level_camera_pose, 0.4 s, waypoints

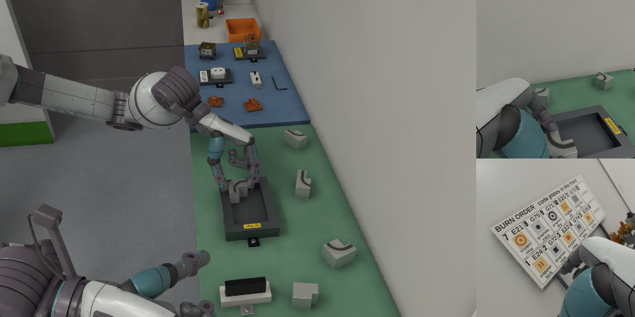R -14 464 309, 81 31 51, 56 -13 -82, 85, tips 21 -14 152, 22 129 153, 9 54 93. L -4 667 738, 9 87 -48, -99 3 -14, 22, tips 22 -29 153, 23 -87 155, 9 -56 79. Camera 718, 0 63 78, 100 0 0
R496616327581531551556487418085t500500500i500500500m500500500 L499667435509587452401503486022t500500500i500500500m500500500

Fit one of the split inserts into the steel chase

R508626336576552539546500411064t500513502i500480502 L499667435509587452401503485023t500501500i500500499
